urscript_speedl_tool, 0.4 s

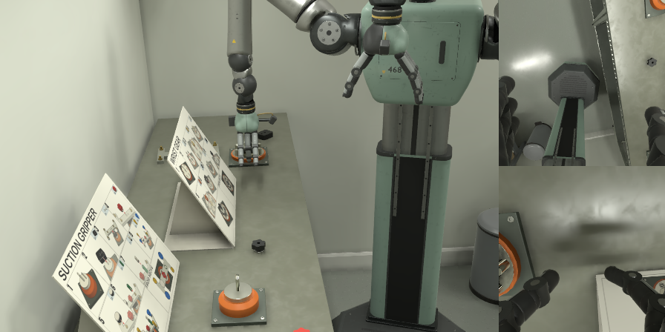R -37 740 1748, 1 100 0, 0 0 -100, 46, tips 0 -33 145, 23 101 131, 0 31 147, -23 100 131. L 267 375 1187, 0 100 0, -95 0 30, 126, tips 0 76 145, 23 -74 147, 0 -74 147, -23 -74 147. Base. Camera 826, -2 41 91, 100 5 0

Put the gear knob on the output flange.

speedl(in_tool([0.007, 0.255, 0.014, 0.00, 0.00, -1.34]), a=5) # right
rq_move(161) # right
set_thumb([0.000, 0.000, 0.000]) # right
set_index([0.000, 0.000, 0.000]) # right
set_middle([0.000, 0.000, 0.000]) # right
set_ring([0.000, 0.000, 0.000]) # right
speedl(in_tool([0.000, 0.000, 0.000, 0.00, 0.00, 0.00]), a=5) # left
rq_move(0) # left
set_thumb([0.000, 0.000, 0.000]) # left
set_index([0.000, 0.000, 0.000]) # left
set_middle([0.000, 0.000, 0.000]) # left
set_ring([0.000, 0.000, 0.000]) # left
set_base([0.000, 0.000, 0.000])
